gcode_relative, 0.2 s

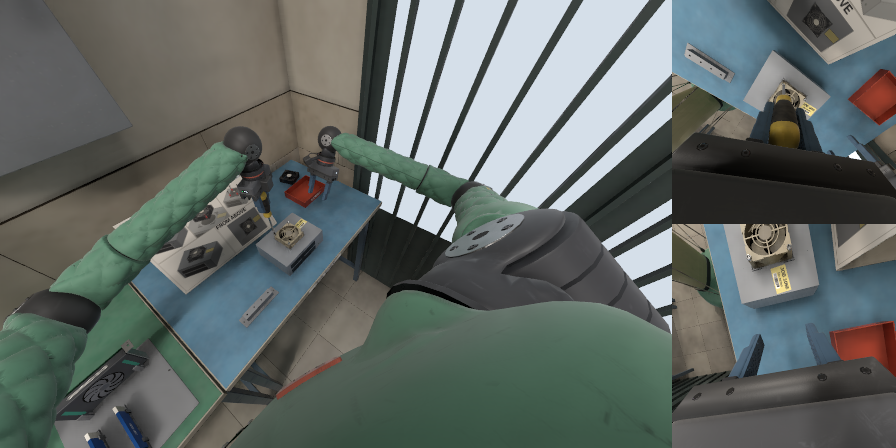R 684 -402 163, -12 41 -91, 96 28 0, 60. L 658 -182 256, 0 0 -100, 63 -78 0, 29. Base. Head -38 50. Camera 124 -54 767, 50 -39 -77, -62 -79 0

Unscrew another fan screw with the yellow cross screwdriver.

T1 G91 G1 X0.5 Y-0.4 Z-0.5
T2 G91 G1 X0.6 Y-1.2 Z4.7 A0.4 B-0.1 C0.0 S0.0
